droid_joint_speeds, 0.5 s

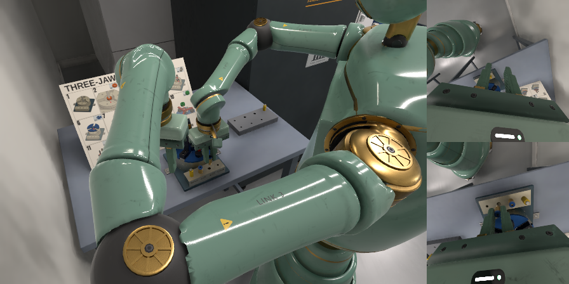R joints 95 4 -108 91 -115 86 -83, 407 37 92, -1 -1 -100, 57 82 -1, 14. L joints 109 59 -90 118 144 -121 27, 400 263 277, -1 0 -100, 96 28 -1, 28. Torso joints 370. Base. Camera 136 562 685, 33 -67 -67, -90 -44 0

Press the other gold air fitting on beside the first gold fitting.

[-0.04, -0.02, -0.02, -0.04, -0.02, -0.03, 0.00, 1.00, 0.00, 0.00, 0.00, 0.00, 0.00, 0.00, 0.00, 0.74, 0.000, 0.000, 0.000, 0.000]
